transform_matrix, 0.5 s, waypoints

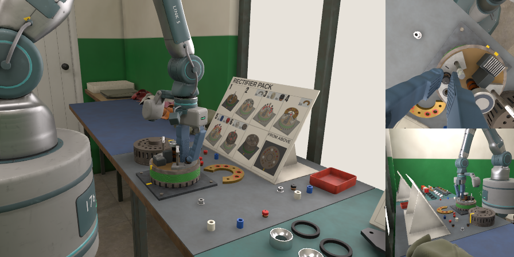R 396 177 84, 0 0 -100, -70 72 0, 13. Camera 328 -632 399, 10 96 -27, 99 -11 0
matrix: -0.719 -0.696 0.001 0.396 -0.696 0.719 0.002 0.177 -0.002 0.001 -1.000 0.084; gripper: 0.013

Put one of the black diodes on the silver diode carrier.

matrix: -0.719 -0.695 0.000 0.396 -0.695 0.719 -0.004 0.178 0.003 -0.003 -1.000 0.082; gripper: 0.009
